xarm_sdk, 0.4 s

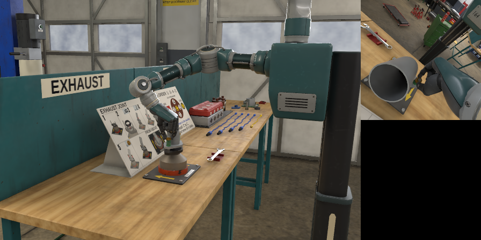R 498 -49 167, 3 -10 -99, -98 -20 -1, 2, tips 12 35 123, 18 60 125, 7 44 68, -10 40 60, -21 39 54. Base. Camera -5 1110 491, 36 -91 -20, -93 -37 2
arm.set_servo_cartesian([497.7, -48.8, 166.6, -179.7, -5.9, -78.3])
arm.set_gripper_position(17)
arm.move_thumb(11.5, 34.7, 123.2)
arm.move_index(17.7, 59.6, 124.6)
arm.move_middle(6.6, 43.6, 67.6)
arm.move_ring(-9.7, 39.9, 59.9)
arm.move_little(-21.0, 39.2, 54.1)
base.move(0.0, 0.0, 0.0)

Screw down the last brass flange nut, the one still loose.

arm.set_servo_cartesian([497.9, -47.7, 167.1, -177.9, -5.1, -96.5])
arm.set_gripper_position(0)
arm.move_thumb(18.5, 46.7, 119.7)
arm.move_index(17.3, 48.6, 120.6)
arm.move_middle(6.7, 43.6, 63.7)
arm.move_ring(-9.7, 40.9, 57.2)
arm.move_little(-21.0, 40.2, 52.1)
base.move(0.0, 0.1, 0.0)
